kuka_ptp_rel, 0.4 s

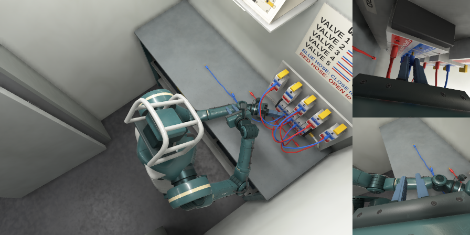R joints 44 5 -37 112 67 -88 -18, 386 102 249, 1 81 -59, 100 -1 0, 21. L joints 24 -7 -8 67 103 -31 -6, 646 5 115, 76 -63 16, -4 19 98, 11. Torso joints 443. Base. Camera 104 -274 1393, 1 36 -93, 93 -34 -12

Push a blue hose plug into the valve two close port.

R: PTP_REL {A1 0.05, A2 -0.05, A3 -0.02, A4 -0.26, A5 0.01, A6 0.04, A7 -0.12}
L: PTP_REL {A1 2.73, A2 -0.35, A3 1.86, A4 -4.28, A5 1.48, A6 -1.44, A7 -2.54}
L: GRIP(0.0)
SET_base({forward -0.3, left 0.0, turn_left -0.03})
